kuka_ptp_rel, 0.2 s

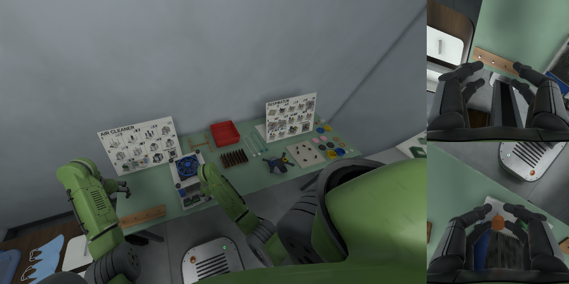R joints -20 -23 38 81 139 119 38, 380 -90 69, -1 -1 -100, -52 86 0, 18, tips 18 -17 147, 18 17 147, -18 18 147, -18 -18 147. L joints 19 -24 70 64 124 142 -143, 437 323 210, 0 0 -100, 37 -93 0, 51, tips 18 33 147, 18 -33 147, -18 -33 147, -18 33 146. Torso joints 848. Base. Head -17 52. Camera 104 -22 888, 59 -19 -78, -30 -95 0

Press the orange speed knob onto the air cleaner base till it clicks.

R: PTP_REL {A1 -0.08, A2 1.37, A3 -0.65, A4 -1.81, A5 -0.17, A6 0.05, A7 0.02}
R: GRIP(18.5)
R: SET_ring({ring_x 0.0, ring_y 1.0, ring_z 0.0})
L: PTP_REL {A1 0.00, A2 0.07, A3 -0.04, A4 -0.05, A5 0.02, A6 -0.02, A7 0.01}
